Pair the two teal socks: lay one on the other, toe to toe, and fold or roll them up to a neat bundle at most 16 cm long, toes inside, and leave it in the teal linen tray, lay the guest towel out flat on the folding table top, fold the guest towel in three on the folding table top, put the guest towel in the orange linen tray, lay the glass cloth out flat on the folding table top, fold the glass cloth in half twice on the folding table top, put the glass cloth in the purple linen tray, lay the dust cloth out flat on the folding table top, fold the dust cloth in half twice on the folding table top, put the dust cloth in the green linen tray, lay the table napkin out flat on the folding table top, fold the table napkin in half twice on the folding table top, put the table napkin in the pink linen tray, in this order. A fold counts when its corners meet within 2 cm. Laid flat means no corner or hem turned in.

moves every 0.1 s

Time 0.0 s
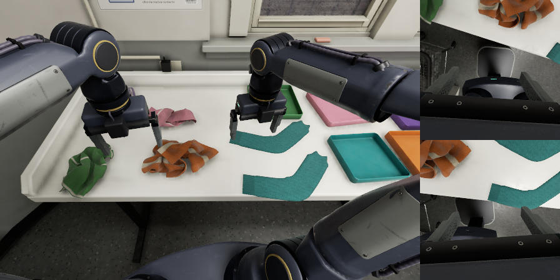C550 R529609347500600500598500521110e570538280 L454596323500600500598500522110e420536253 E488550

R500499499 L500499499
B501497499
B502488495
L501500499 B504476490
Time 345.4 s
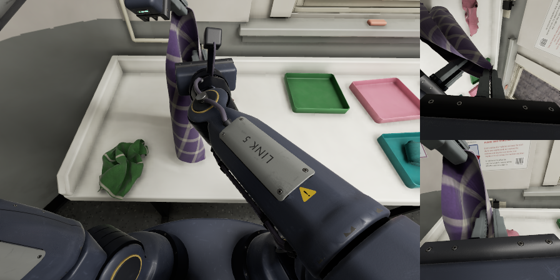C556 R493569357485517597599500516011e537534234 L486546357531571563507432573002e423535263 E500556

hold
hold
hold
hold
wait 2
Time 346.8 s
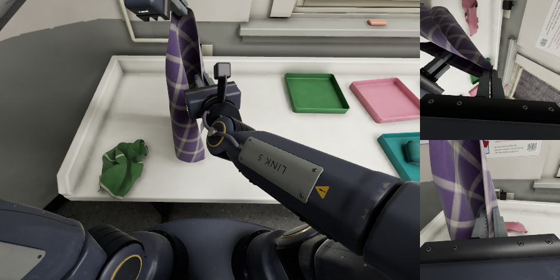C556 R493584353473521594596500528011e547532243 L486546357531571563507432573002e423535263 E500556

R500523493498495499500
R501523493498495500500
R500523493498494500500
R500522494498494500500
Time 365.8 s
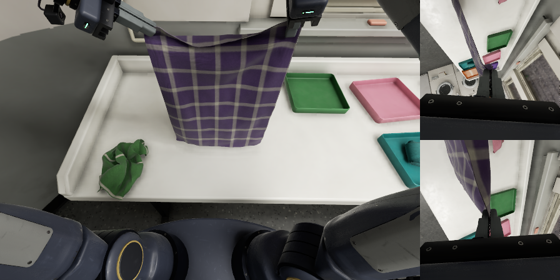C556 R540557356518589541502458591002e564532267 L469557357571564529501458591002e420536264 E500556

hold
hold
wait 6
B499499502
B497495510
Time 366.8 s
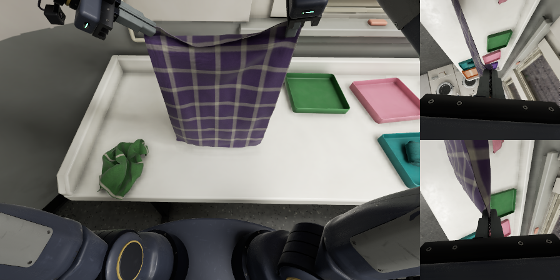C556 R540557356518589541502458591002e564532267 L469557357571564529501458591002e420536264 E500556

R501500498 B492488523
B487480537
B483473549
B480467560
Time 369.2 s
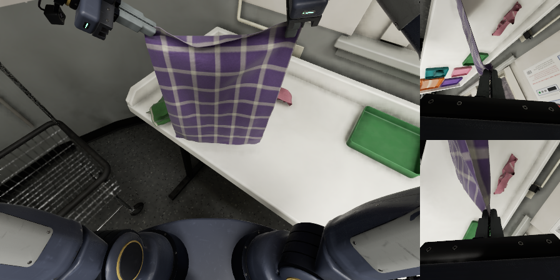C556 R540557356518589541502458591002e565532267 L469557357571564529501458591002e420536264 E500556

B495494512
B495493514
B495492515
B495491516
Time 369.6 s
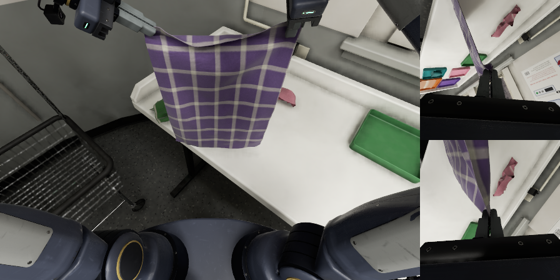C556 R540557356518589541502458591002e564532267 L469557357571564529501458591002e420536265 E500556

B494491516
B494491517
B494491517
B494491518
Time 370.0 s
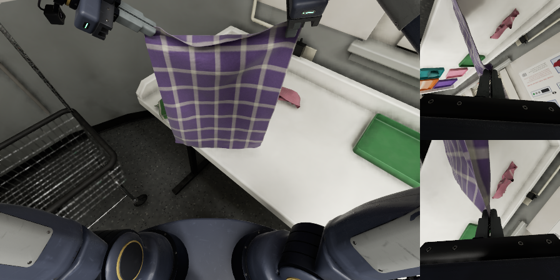C556 R540557356518589541502458591002e564532267 L469557357571564529501458591002e420536265 E500556

B494490518
B494490518
B494491517
B493491517
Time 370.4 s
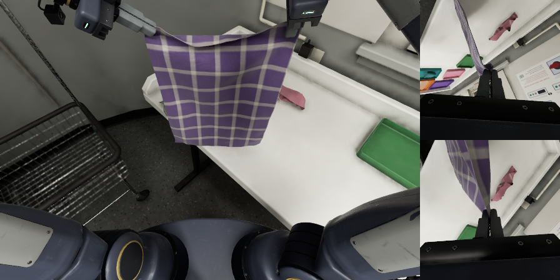C556 R540557356518589541502458591002e564532267 L469557357571564529501458591002e420536265 E500556

B494491517
B494491517
B495491516
B495492515
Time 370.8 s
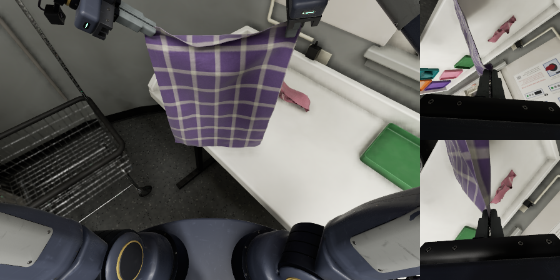C556 R540557356518589541502458591002e564532267 L469557357571564529501458591002e420536265 E500556

B495492515
B495493514
B495494512
B496494511
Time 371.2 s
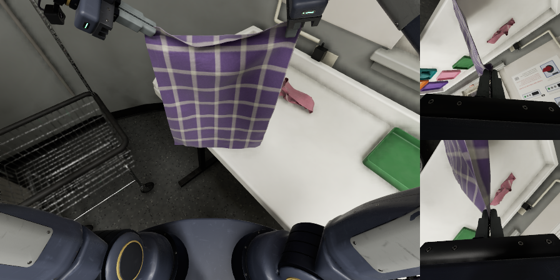C556 R540557356518589541502458591002e564532267 L469557357571564529501458591002e420536264 E500556

B497495510
B497495509
B497496507
B498497505
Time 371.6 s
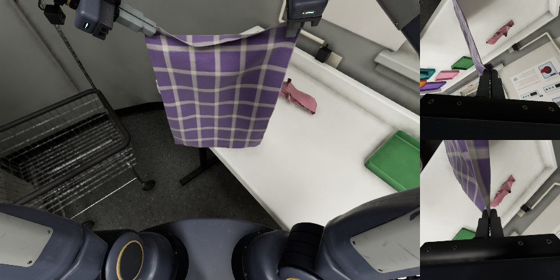C556 R540557356518589541502458591002e564532267 L469557357571564529501458591002e420536264 E500556

B499498504
hold
hold
hold
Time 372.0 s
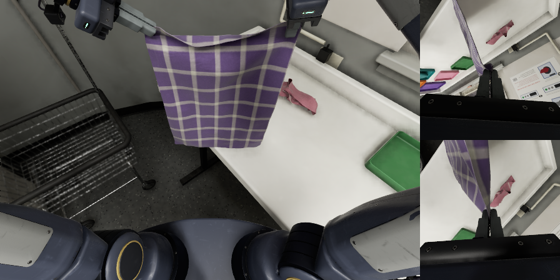C556 R540557356518589541502458591002e564532267 L469557357571564529501458591002e420536264 E500556

hold
hold
hold
hold
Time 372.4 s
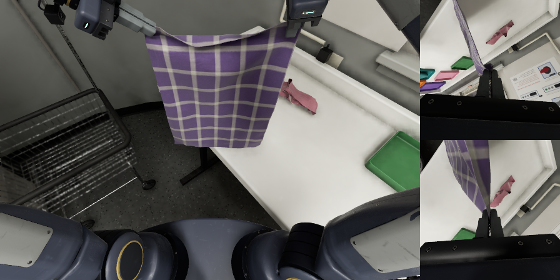C556 R540557356518589541502458591002e565532267 L469557357571564529501458591002e420536264 E500556

hold
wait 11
R503500504501499500500 L504500500501499501500
R506500509502497501500 L508500502502497503500
R509501515503496502500 L512500503503496505500
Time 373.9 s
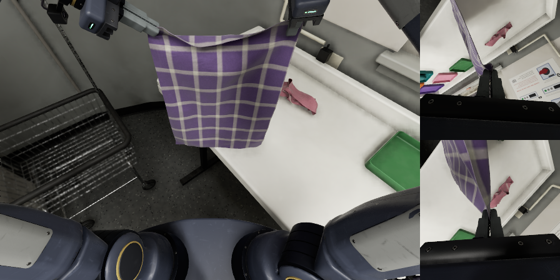C556 R542557359516589543500456590002e565532268 L471557358569565532500456590002e421536264 E500556

R511501519504495502500 L515500504504495506500
R511501521504494502500 L516501505505494507500
R511501521504494503500 L516502505505493507500
R511502521504494503500 L516501505505494507500
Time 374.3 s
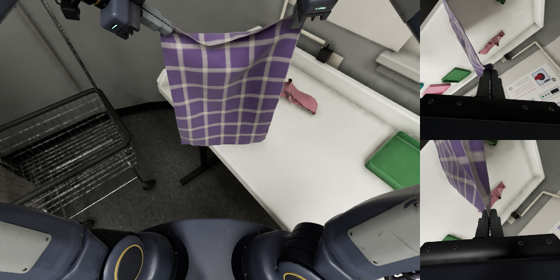C556 R546558368509587548495452588002e565533269 L478558361559569541497451587002e421535263 E500556

R511501521504494502500 L516501505505494507500
R511501521504494502500 L516502505504494507500
R511501521504495502500 L516502505504494507500
R511501520505495502500 L515501505505494507500
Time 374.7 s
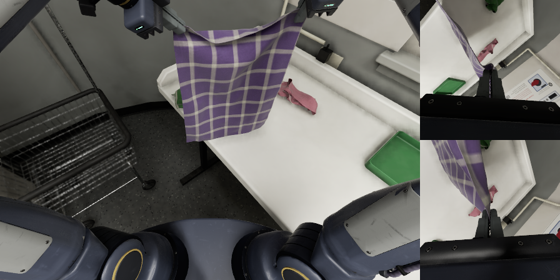C556 R551559377503585553490447584002e565533273 L484559363548572550495445583002e422535265 E500556

R511501521505494502500 L515502505505494506500
R511501521504494502500 L515501505505494506500
R510501521504494503500 L515501505504495507500
R510501521504494503500 L516501506505495507500
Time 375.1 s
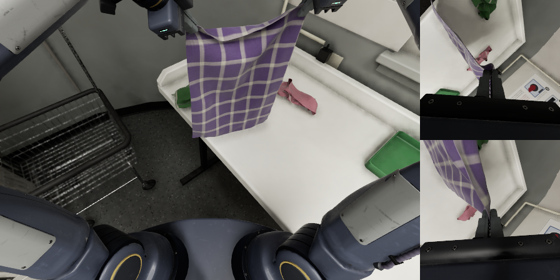C556 R555560386495581558485442580002e565535277 L490560366536573558495440579002e425535269 E500556

R511501520504495502500 L515501505505494506500
R511501520504495502500 L515501505505494506500
R511501521504494502500 L515501505505494507500
R511501520504494502500 L515501505504494507500
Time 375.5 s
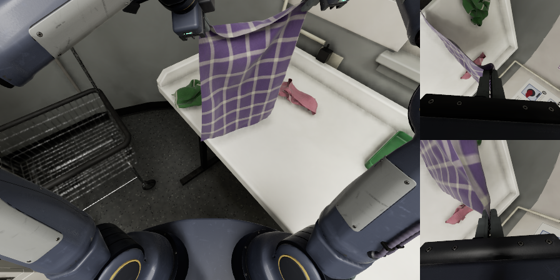C556 R559561394489579560481439576002e566537284 L496560369526572565494434575002e430534273 E500556

R510501520505495503500 L515501505504494507500
R510501520505495503500 L515501505505494507500
R511501521504494502500 L515501505505494507500
R510501521504494502500 L515502505504495506500
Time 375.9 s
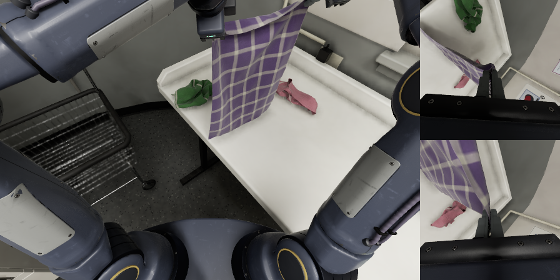C556 R564561403481575564477433571002e568540291 L503561371513569571495429570002e437534278 E500556

R510502521504495502500 L515502505504494506500
R509501520504495502500 L515502505505494507500
R509500520504495502500 L514502504505494507500
R508500516503495502500 L511501504504496505500
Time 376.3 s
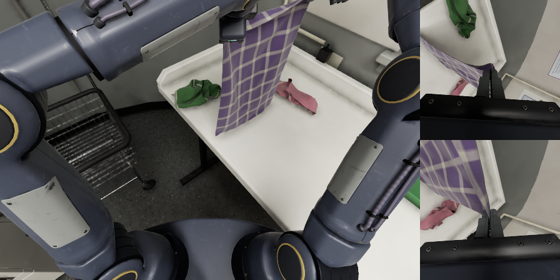C556 R568562414473570566474429565002e570546301 L510562374499565576496424565002e447535283 E500556

R505501510502497502500 L507500502503497503500
R502500504502499501500 L503499500
hold
L499499499500500501500
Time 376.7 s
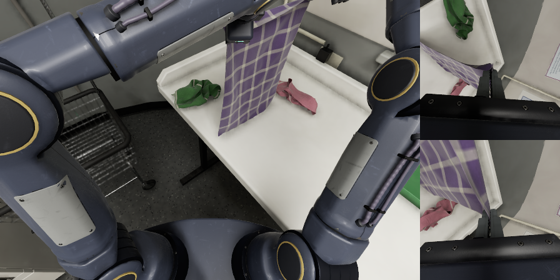C556 R570563416470569566474427563002e572549304 L511562375496564577496423564002e450535284 E500556

hold
hold
hold
hold
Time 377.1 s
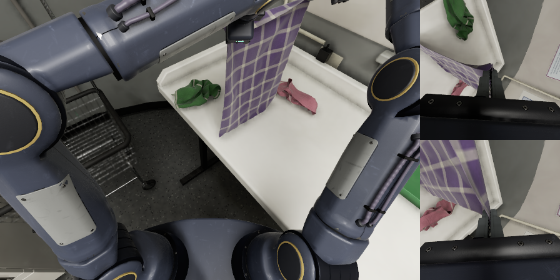C556 R570563416471569566474427563002e571549304 L511562375496564577497423564002e451535284 E500556

hold
L497499499
R498498498
hold
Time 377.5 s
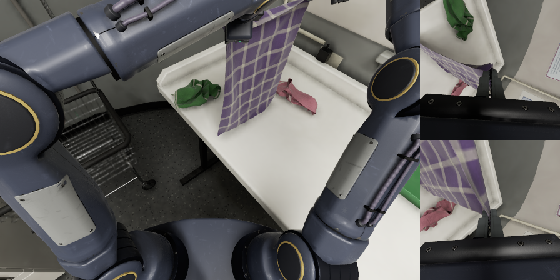C556 R569563416470569566474427563002e571549304 L511562375496564577497423564002e450535284 E500556

hold
R499499499
hold
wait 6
R500502495 L500502495
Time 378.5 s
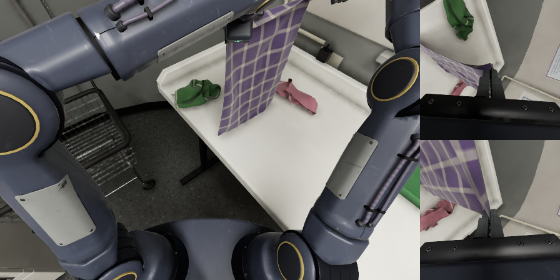C556 R569563416471569566474427563002e571549304 L511562375496564577497423564002e450535284 E500556

R502505492500499499500 L503505491
R505507488 L506508486500501500500
R506509486499499499500 L508511483499501500500
R507511485 L508513482499501501500
